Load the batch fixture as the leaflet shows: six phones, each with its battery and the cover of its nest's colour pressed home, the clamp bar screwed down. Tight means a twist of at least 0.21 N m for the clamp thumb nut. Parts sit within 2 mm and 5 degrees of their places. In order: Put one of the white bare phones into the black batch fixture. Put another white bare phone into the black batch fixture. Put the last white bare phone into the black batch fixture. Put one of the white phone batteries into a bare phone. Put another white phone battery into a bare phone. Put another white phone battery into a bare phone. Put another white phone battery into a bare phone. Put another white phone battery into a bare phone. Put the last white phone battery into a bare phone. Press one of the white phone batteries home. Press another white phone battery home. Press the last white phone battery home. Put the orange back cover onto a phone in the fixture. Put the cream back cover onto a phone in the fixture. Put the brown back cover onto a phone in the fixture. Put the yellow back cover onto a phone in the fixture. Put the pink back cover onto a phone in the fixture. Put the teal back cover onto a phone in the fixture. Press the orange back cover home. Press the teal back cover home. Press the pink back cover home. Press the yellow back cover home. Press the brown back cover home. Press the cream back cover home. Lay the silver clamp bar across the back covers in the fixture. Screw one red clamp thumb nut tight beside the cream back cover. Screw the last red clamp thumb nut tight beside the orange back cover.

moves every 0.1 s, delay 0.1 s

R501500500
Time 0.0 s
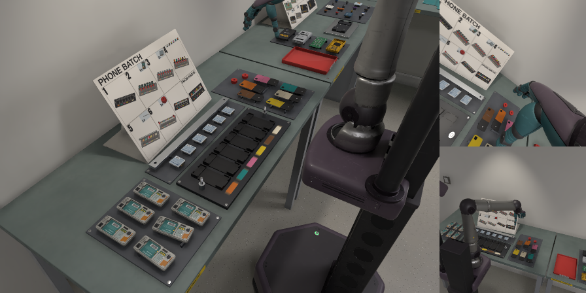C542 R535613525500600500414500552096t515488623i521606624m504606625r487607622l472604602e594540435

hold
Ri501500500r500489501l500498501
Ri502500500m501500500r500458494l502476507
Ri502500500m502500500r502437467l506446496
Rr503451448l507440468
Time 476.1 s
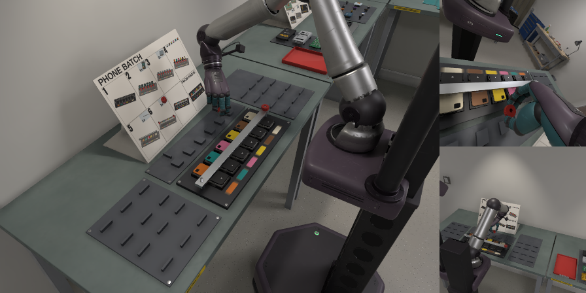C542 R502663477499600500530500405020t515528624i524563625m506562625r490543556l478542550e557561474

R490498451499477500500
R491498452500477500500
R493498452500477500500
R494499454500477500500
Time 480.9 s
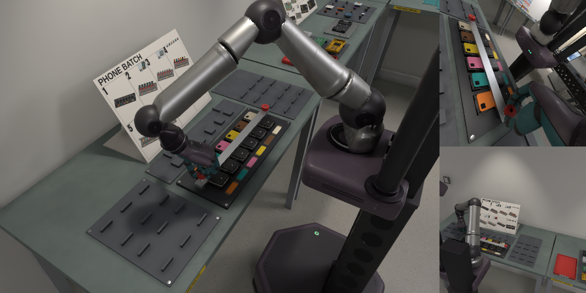C542 R489670411500600500599500515020t515528624i524563625m506562625r490543556l478542550e527574442

R501503500
R502502500
R502502500
hold
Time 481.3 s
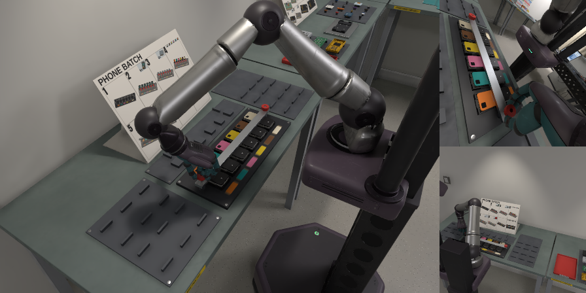C542 R489671411500600500599500515020t515528624i524563625m506562625r490543556l478542550e527575442

hold
hold
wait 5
R501500501t500515496i498490497
hold
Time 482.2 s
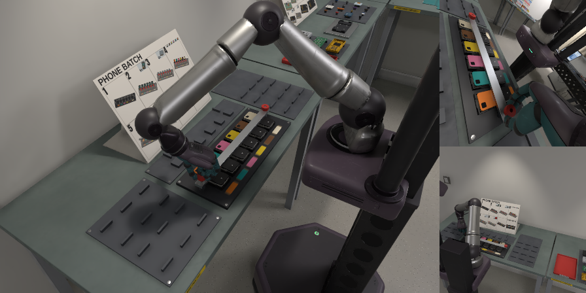C542 R489671411500600500599500515020t515528624i524563625m506562625r490543556l478542550e527575442

R501501500
R500502500
R500502500
R500502500
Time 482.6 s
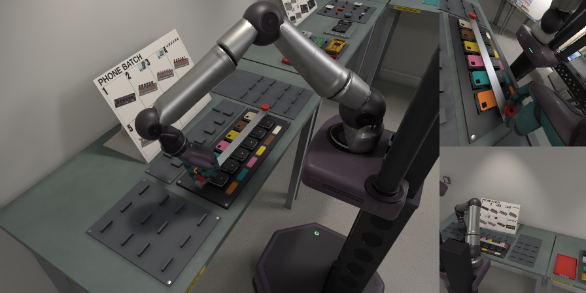C542 R489672411500600500599500515020t514528624i523563625m506562625r490543556l478542550e526575442

R501502500
R501502500
hold
hold
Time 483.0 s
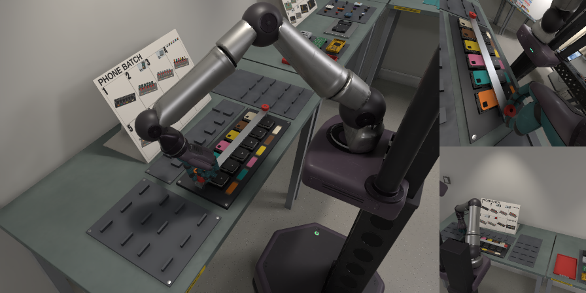C542 R488673411500600500599500515020t515528624i523563625m506563625r490543556l478542550e526576442

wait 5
Rt502523492i498486495m500489495l500500501
Rt503528490i498484494m500487494
R501500500500504500500t503528489i498483494
R501499500500508500500l501500500
R501499501500515500500
R502499501500520500500
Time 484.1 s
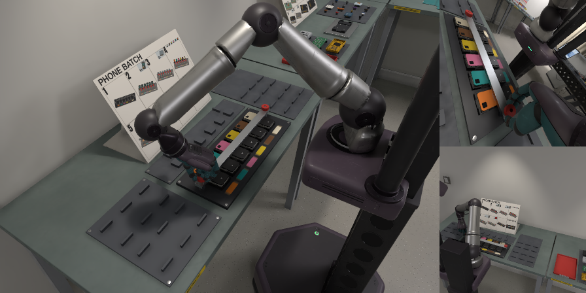C542 R488673411500600500599500510019t514529624i525563625m507562625r489543556l478542551e526576442

R502499501500525500500
R502500501500529500500
R501500500499532500500
R501500500499533500500t505529489
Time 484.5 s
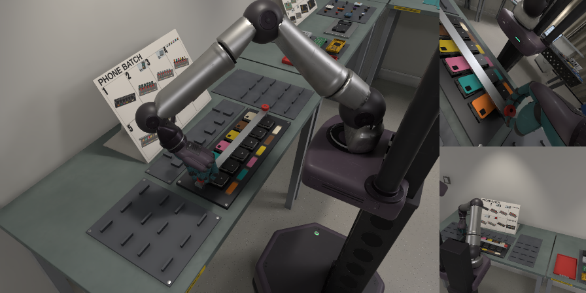C542 R488673411500600500598500482019t513528624i525562625m507562625r489543556l478542551e527576446

R501500500500533501500e510491512
R502500500500533501500
R502500500500533500500
R502500501499533500500t506529489
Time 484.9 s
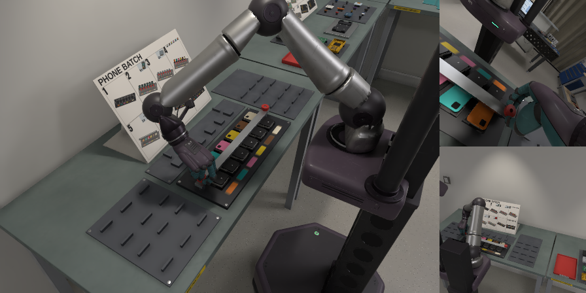C542 R488673411500600500585500447019t513528624i525562625m507562625r489543556l478542551e530573450

R502499501499533500500
R502499501500533500500
R502499501500533500500
R502499501500533500500e518485505
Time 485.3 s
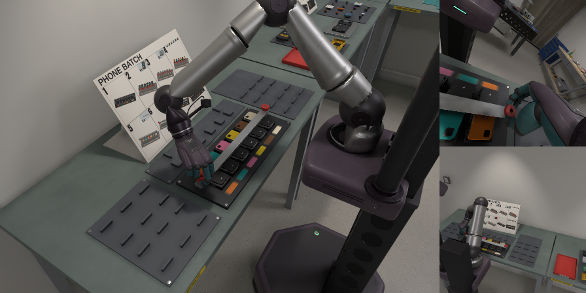C542 R488673411500600500559500419019t514528624i525562625m507562625r489543556l478542551e535569454

R502499501500533500500
R503499501500533500500
R503499500500533501500t507529489i496485494
R503500500500533501500
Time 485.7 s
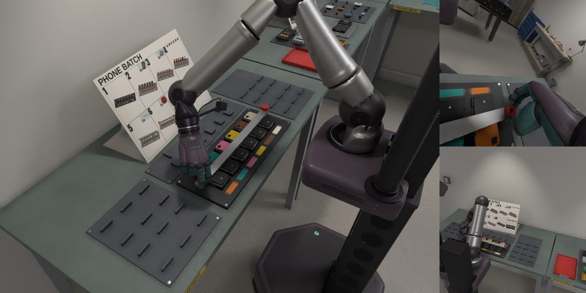C542 R488673411500600500525500403019t514528624i525562625m507562625r489543556l478542551e541564456

R503499500500533501500
R502499501500533500500
R502499501500533500500
R503499501500532500500
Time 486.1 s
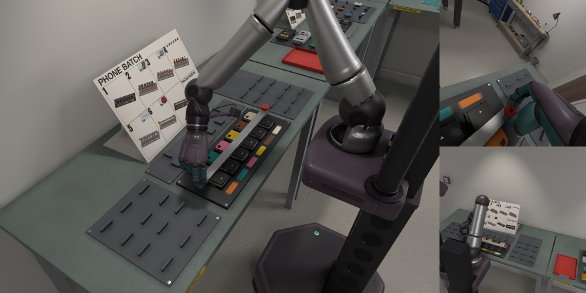C542 R488673411500600500488500401019t515528624i524562625m507562625r489543556l478542551e547559456

R503499500500532500500
R503499500500532500500
R503499500500533500500
R503499499500533501500
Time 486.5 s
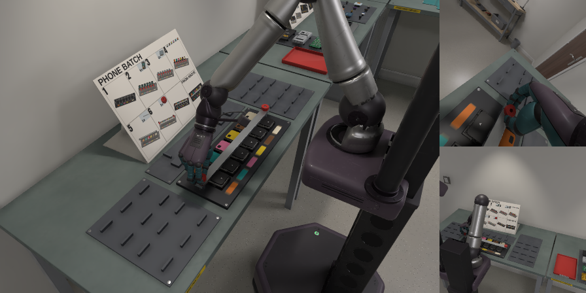C542 R488673411500600500453500412019t516528624i524563625m507562625r489543556l478542551e553555455

R503499499500533501500
R503499499500533501500
R503499499500532500500
R504500499500532500500
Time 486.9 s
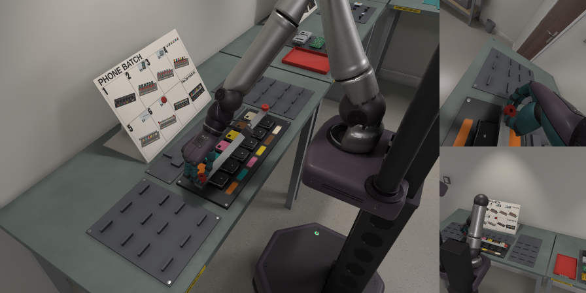C542 R488673412499600500423499436019t516528624i524563625m507562625r489543556l478542551e557552455

R504500499501532500500e501499502
R503500499501533500500
R503500498500533500500
R503501498500533500500
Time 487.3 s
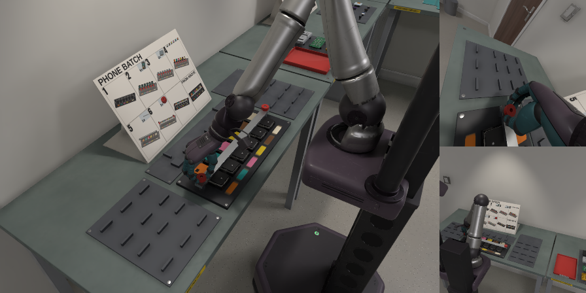C542 R488673412500600501405500469019t516529624i524563625m507562625r489543556l478542551e558552455

R502501498500532500500
R502501498500532500500e488504488
R502501498500532500500
R501500498500533500500
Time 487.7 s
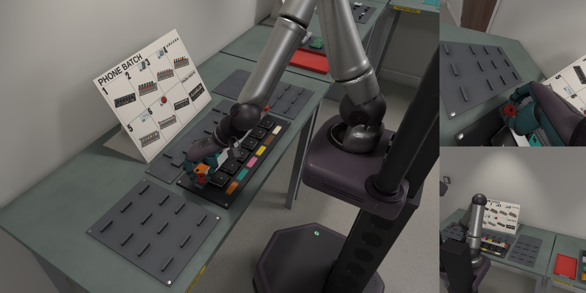C542 R488673412500600500400500505019t516529624i524563625m507562625r489543556l478542551e556552452

R501500498501533500500
R502500498501533500500t503528489
R502500499500532500500
R502500499500532500500
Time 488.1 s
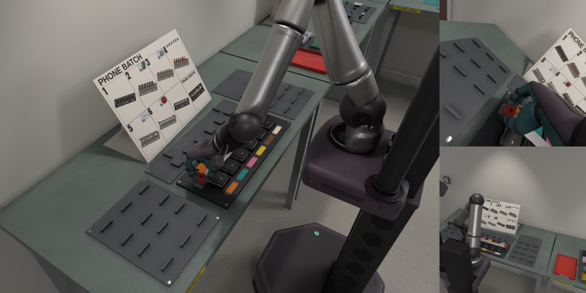C542 R488673412500600501409499542019t516529624i524563625m507562625r489543556l478542551e551554447

R502501499500533500500
R501501498500533499500
R501500498500533499500
R501500498500532499500
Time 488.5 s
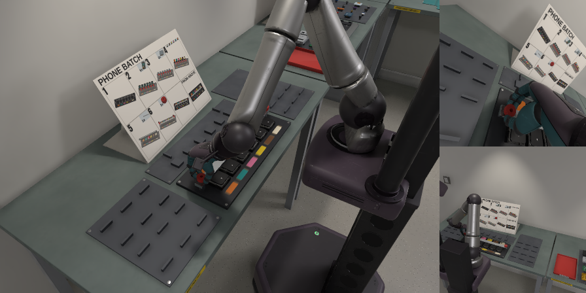C542 R489673412500600500431500572018t516529624i524563625m507562624r489543556l478542551e546557443

R501500498500533500500
R501500499500533500500
R501500499500533500500
R501500499500533500500
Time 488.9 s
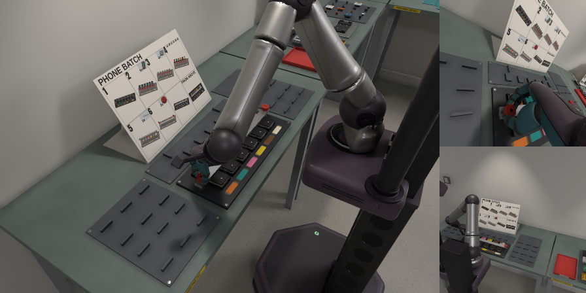C542 R489673412500600500462500593018t516529624i524563625m507562624r489543556l478542551e540561439

R501500500500532500500t502528489
R501500500500533500500
R501500500500533500500
R501501499500533500500
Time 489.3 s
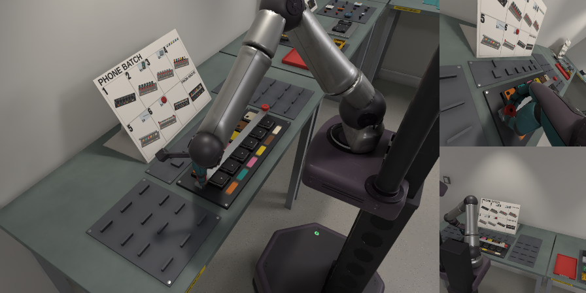C542 R489673411500600500499500600018t516529624i524563625m507562625r489543556l478542551e535565436

R501501499500533500500
R500500499500532500500
R500500500500530500500
R500500500500526500500
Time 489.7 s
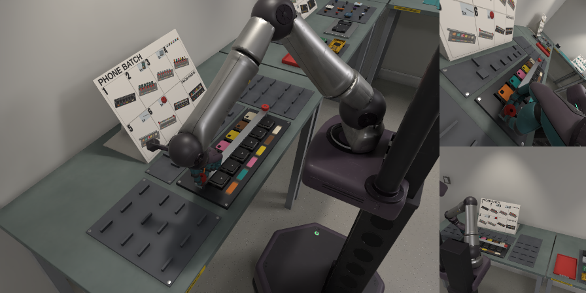C542 R489673411500600500536500593018t515529624i524563625m507562625r489543556l478542551e531569435

R501500500500521500500
R501499500499516500500
R501499500499510500500
hold
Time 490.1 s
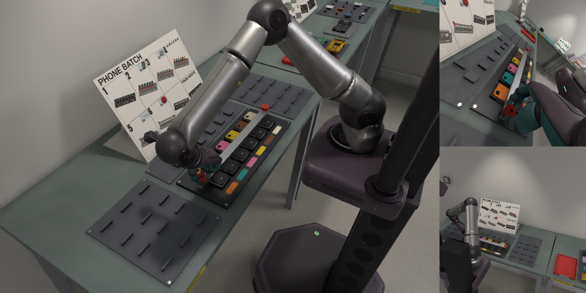C542 R489673411501600500557499582018t515529624i524563625m507562625r489543556l478542551e528572435

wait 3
Rt502515496i499492498m499493498
Rt500499500i500499500m500499500
Rt500498500i500502500m500502500
Rt500496500i500504500m501504500
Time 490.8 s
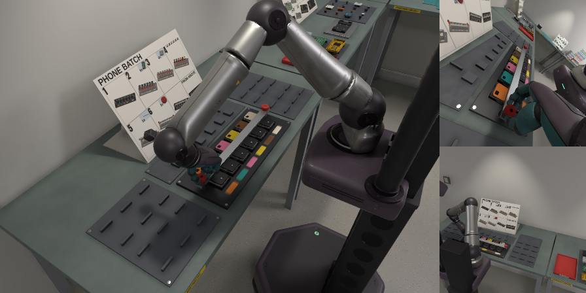C542 R489673411501600500559500581020t515528624i524563625m506563625r489543556l478542551e528572436

Rt500491500i500510500m500511500r500499502l500499501
Rt500487500i500517499m500517499r500500504l501498505
Rt500490500i499512500m500512500r500499505l500499503
Rt500495500i499505500m500505500r500499503l501498505
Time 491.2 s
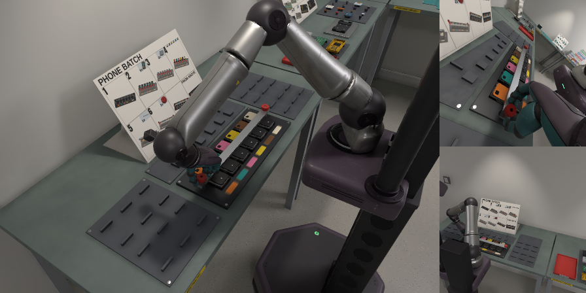C542 R488673411501600500559500581040t515519624i525574625m507574625r490542558l478541553e528572436

Rr501497504l500499504
hold
Rr500499503l500500502
hold
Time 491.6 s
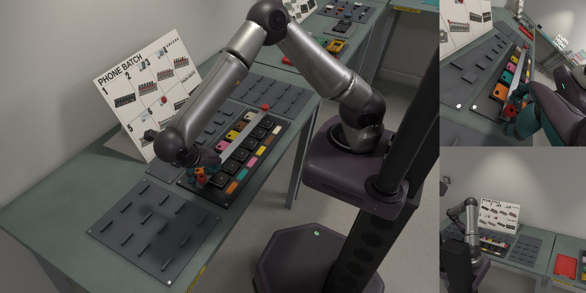C542 R488673411501600500559500581051t515514624i524580625m507580625r490540563l478539558e528572436

Rr500500502
Rr500501502
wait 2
R502499500500495500500
R502498501500490500500
R502497500500482500500
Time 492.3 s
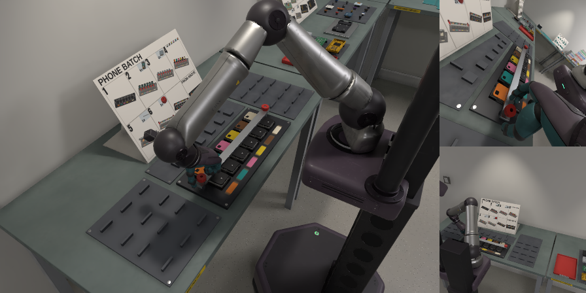C542 R488673411501600500558500581051t515514624i524579625m507579625r490541566l478539559e528572436

R501497500500475500500
R501497500500467500500
R501497501500460500500
R502497501500456500500
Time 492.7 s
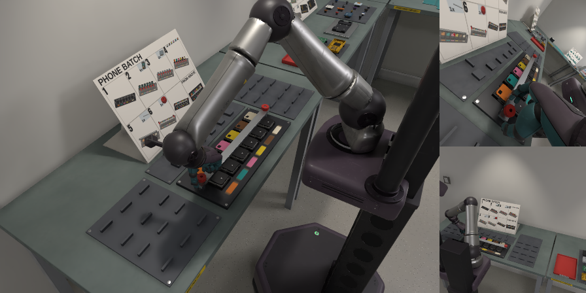C542 R488673411501600500536500593051t515514624i524579625m507579625r490541566l478539559e530570436

R502498501500454501500
R502499500500454501500
R501499499500454501500
R501499499500455500500
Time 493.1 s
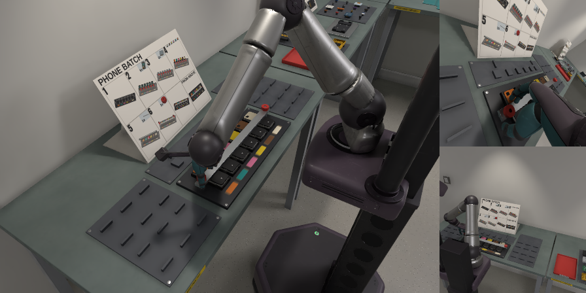C542 R489672411501600500486500599051t515514624i524579625m507579625r490541566l478539559e536564438

R502499500500455500500
R502499501500455500500
R502499501500454501500
R502499501500454501500
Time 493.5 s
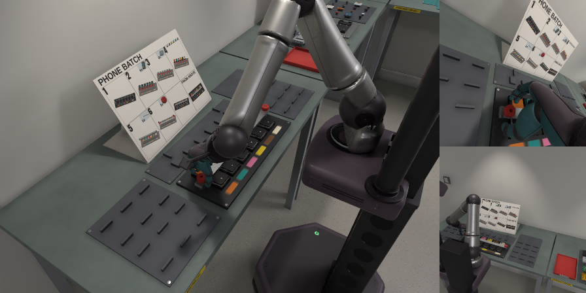C542 R488672411501600501439500579051t515514624i524579625m507579625r490541566l478539559e543558442

R502499501500454501500
R502499500500454500500
R502499500499454500500
R502499500499454500500
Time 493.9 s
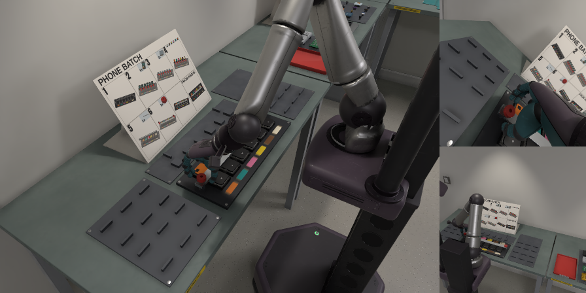C542 R488672411500600501407500537051t515514624i524579625m507579625r490541566l478539559e552554448

R502499501499455500500
R502499501500455500500
R501499501500455500500
R500499500499454501500
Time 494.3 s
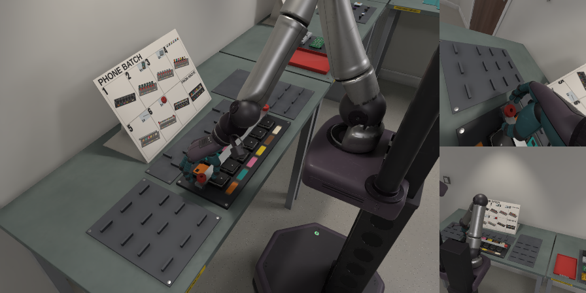C542 R489672411500600501401500486051t515514624i524579625m507579625r490541566l478539559e558552454

R500498500499454501500
R500497500499454501500
R501497501499454500500
R502499501499455499500
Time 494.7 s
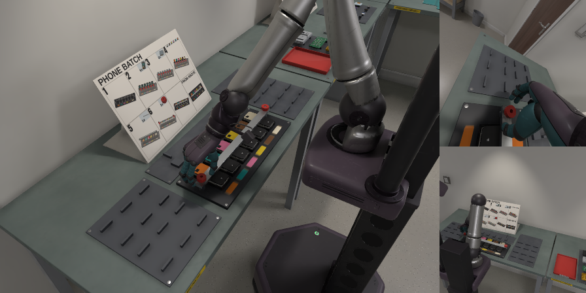C542 R488672411499600501421500438051t515514624i524579625m507579625r490541566l478539559e558550450

R502500502500455499500
R502500501500455499500
R502500501500454500500
R502500501500454500500
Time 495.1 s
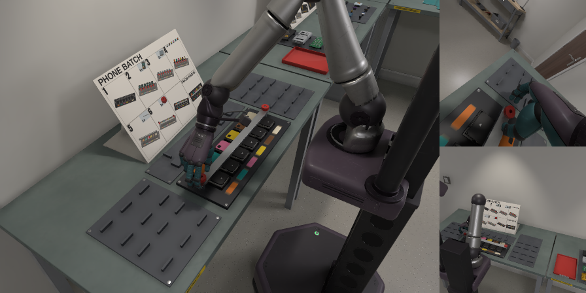C542 R488672411499600500462500407051t515514624i524579625m507579625r490541566l478539559e552554451

R501500501500454500500e472520501
R501500501500455499500
R500500501500455499500
R501500501500455499500
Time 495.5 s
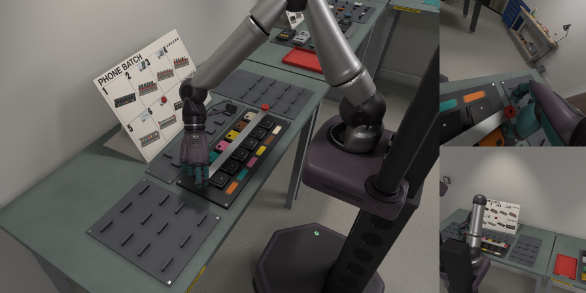C542 R488672411499600500514500401051t515514624i524579625m507579625r490541566l478539559e544560452

R501499501500454500500
R502499501500454500500
R502499501500454500500
R501499501500455500500e479517483
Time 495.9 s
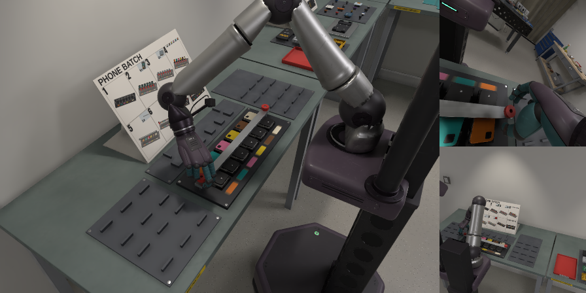C542 R488672411499600499562500421051t515514624i524579625m507579625r490541566l478539559e536567450

R501499500500455500500
R501500500501455500500
R501501500501455500500t500505500i500495500m500495500
R501501500501459500500
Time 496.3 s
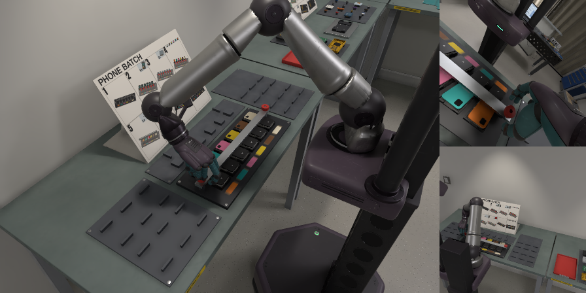C542 R489672412500600499593500462051t515514624i524579625m507579625r490541566l478539559e530572445

R501501500500464500500t500505500i500495500m500495500
R501501500500472500500i500499500m500499500r500500499
R502501500500480500500t501511499i500495499m499495499r500500498l501500499
R502500500501488500500t500502500i500498500m500499500r500500499l501500500
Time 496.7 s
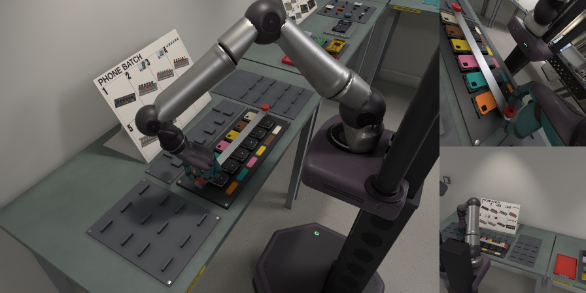C542 R488673411500600499600500505040t515519624i524574625m507574625r490541566l478539559e527574440

Rt500508499i500495499m500495499r500500498l500500499
Rt499496501i500502501m500502501r500500501l500500501
hold
R502499500500500500500t500495501
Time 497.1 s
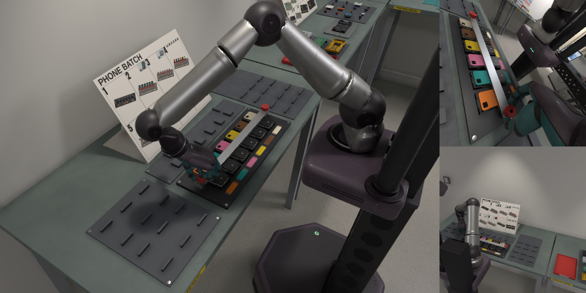C542 R489673411500600500599500515031t515525624i524570625m506571625r490540565l479539558e527574439

Ri500501500
Rt500499500
hold
R501500501
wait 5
Rt500506500i500494500m500495500
hold
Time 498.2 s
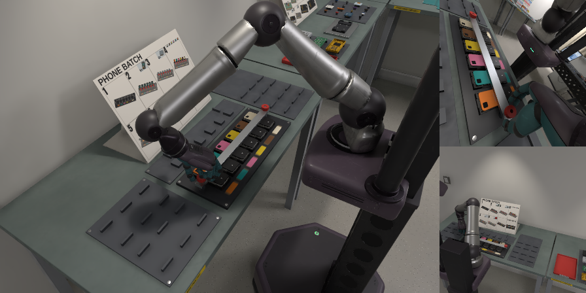C542 R489673411500600500599500515038t515520625i524573626m506573625r490541566l479539559e527574439

Rt500506500i500494500m500495500
Rt500505500i500494500m500495500
Rt500500499i500494500m500495500
Ri500494500m500495500
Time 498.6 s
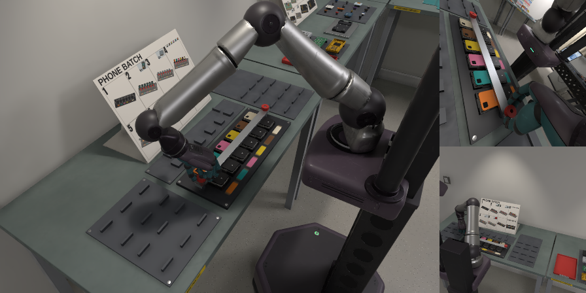C542 R489673411500600500599500515026t515526625i524566626m506567626r490541566l479539559e527574439

Ri500498500m500494500
Rm500497499
Rt501512498i499493498m500495498r500500499l500500499
Rt502522495i498489496m500492496r500500497l500500497
Rt502523494i498488496m499490496l501500497
Ri498487495m499489495r500500497
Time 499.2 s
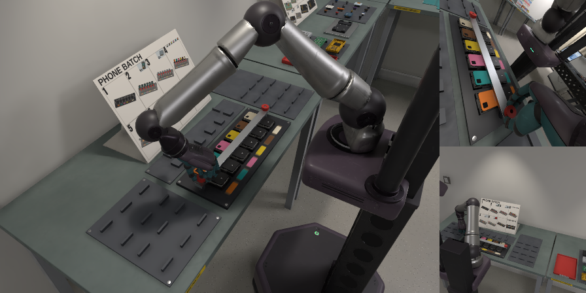C542 R489673411500600500599500515020t515526624i524562626m506563626r490541565l479539558e527574439

Rr500500497l501501498
Rl500500498
Rt501522493i498487496r500500497l500500498
Rl500500498
Rr500501497l500501498
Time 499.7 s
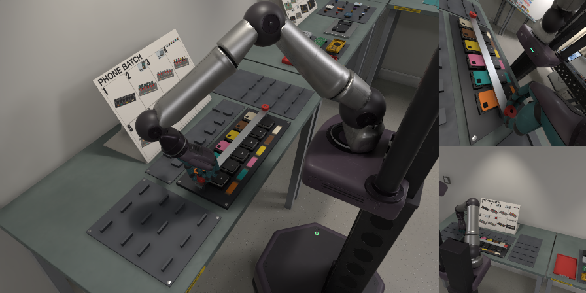C542 R489673411500600500599500515019t515527624i524561625m506562625r490540561l479540555e527574439

R501499500
hold
Rr500501498l500501498
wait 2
R501499500500504500500r499501499
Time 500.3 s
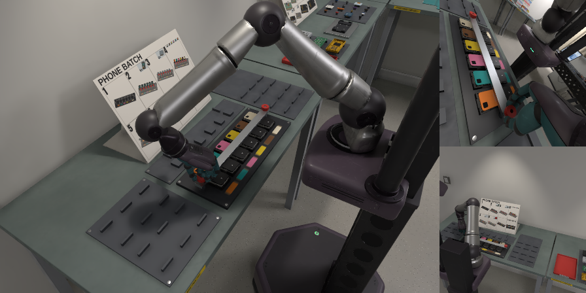C542 R489673411500600500599500515019t515527624i525561626m506562625r490542557l478541551e527574439

R501499500500508500500
R501499500500515500500
R501499500500520500500
R501498500500525500500
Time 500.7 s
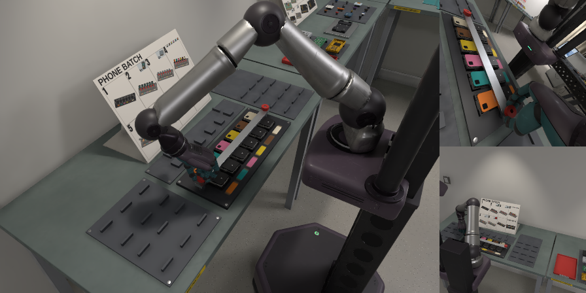C542 R489673411501600500600499508019t514527624i525561626m506562625r490543556l478541551e527574440

R501498500500529500500t504521493
R501498500499532501500e507494511
R501498499499533501500t505521493
R501499499500533501500
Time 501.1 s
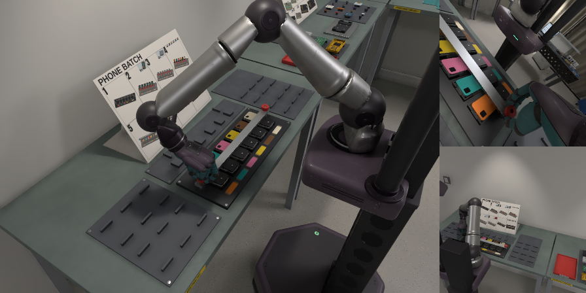C542 R489673411501600500597499477019t514527624i525561626m506562625r490543556l478541551e528574443

R501499500500533500500i497487495
R501498500500533500500
R501498501499533500500
R501498501499533500500
